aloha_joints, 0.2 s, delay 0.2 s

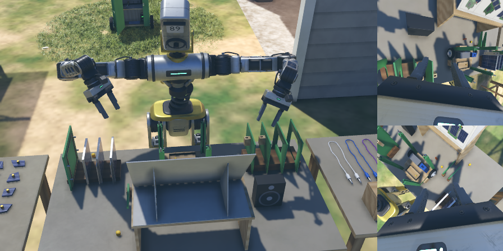R joints 122 72 -88 100 -62 91 -19, 425 -293 407, 29 41 -86, 82 -57 0, 62. L joints 115 78 -95 98 -66 83 13, 446 341 328, 28 -41 -87, -23 -91 35, 57. Torso joints 480. Base. Camera 1763 -106 1334, -79 7 -61, 9 100 0
[2.006, 1.354, -1.662, 1.713, -1.146, 1.446, 0.227, 0.52, 2.123, 1.252, -1.542, 1.750, -1.087, 1.581, -0.333, 0.56, 0.480, 0.000, 0.000, 0.000]

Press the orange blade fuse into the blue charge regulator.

[2.005, 1.352, -1.663, 1.711, -1.146, 1.445, 0.226, 0.52, 2.073, 1.242, -1.554, 1.758, -1.095, 1.531, -0.376, 0.31, 0.480, 0.000, 0.000, 0.000]
